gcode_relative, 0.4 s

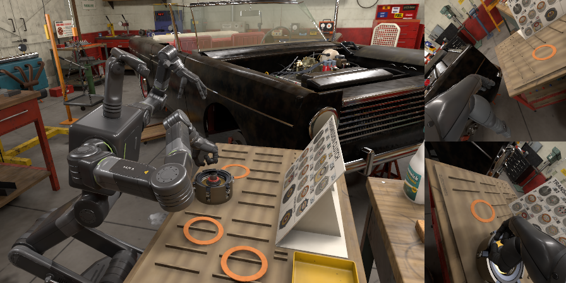R 409 -2 98, 0 0 -100, 88 47 0, 0, tips 18 36 107, 19 58 108, 6 43 74, -10 40 66, -21 39 60. L 291 412 252, 0 0 -100, -100 0 0, 96, tips 15 12 123, 21 -106 124, 4 -106 125, -13 -107 122, -28 -104 102. Base. Camera 556 -1014 642, -11 91 -40, 99 11 -3

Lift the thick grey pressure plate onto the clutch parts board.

T1 G91 G1 X-13.3 Y-45.4 Z19.0 A0.0 B-0.1 C-4.4 S0.0
